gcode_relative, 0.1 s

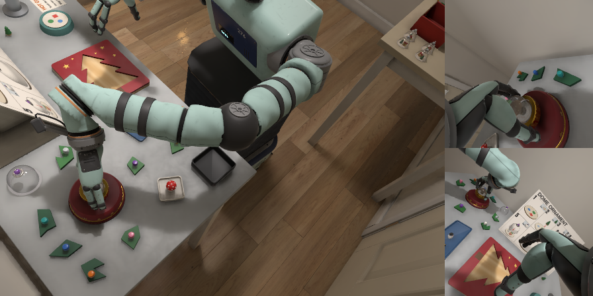R 459 -112 198, 0 0 -100, 100 0 0, 81, tips 13 -10 103, 18 89 104, 3 90 105. L 694 154 60, 0 0 -100, -34 -94 0, 68, tips 13 1 105, 18 -80 105, 4 -79 106. Base. Camera 754 443 725, -45 -26 -85, -74 64 20

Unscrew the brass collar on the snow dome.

T2 G91 G1 X0.0 Y0.0 Z0.0 A0.0 B0.1 C-6.0 S68.7
